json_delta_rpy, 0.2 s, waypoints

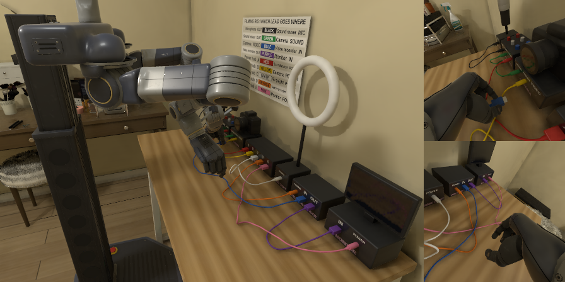R 364 -208 112, 19 7 -98, 34 -94 0, 14, tips 15 27 125, 15 67 125, 7 44 74, -10 40 66, -21 39 59. L 490 117 61, 38 6 -92, 12 -99 -1, 4, tips 15 -34 124, 15 -61 125, 6 -45 63, -10 -42 56, -22 -42 51. Base. Camera 131 -900 567, 27 87 -43, 96 -29 0

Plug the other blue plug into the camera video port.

{"right": {"position": {"x": -0.2, "y": 0.2, "z": -0.2}, "grip": 0.15, "thumb": {"thumb_x": 0.1, "thumb_y": 0.1, "thumb_z": 0.0}, "index": {"index_x": 0.1, "index_y": 0.5, "index_z": 0.3}, "middle": {"middle_x": -0.1, "middle_y": 0.0, "middle_z": 0.1}, "ring": {"ring_x": -0.1, "ring_y": 0.1, "ring_z": -0.5}, "little": {"little_x": -0.2, "little_y": 0.2, "little_z": -1.1}}, "left": {"position": {"x": 24.2, "y": -0.5, "z": -8.9}, "rotation": {"roll": -0.1, "pitch": -0.2, "yaw": -1.7}, "grip": 0.00, "thumb": {"thumb_x": 4.0, "thumb_y": -28.4, "thumb_z": -13.4}, "index": {"index_x": 6.0, "index_y": 30.0, "index_z": -14.0}, "middle": {"middle_x": -0.1, "middle_y": -0.1, "middle_z": 0.0}, "ring": {"ring_x": -0.2, "ring_y": -0.2, "ring_z": -0.1}, "little": {"little_x": 0.4, "little_y": 0.0, "little_z": -0.2}}, "base": {"forward": 0.3, "left": -0.2, "turn_left": 0.0}}
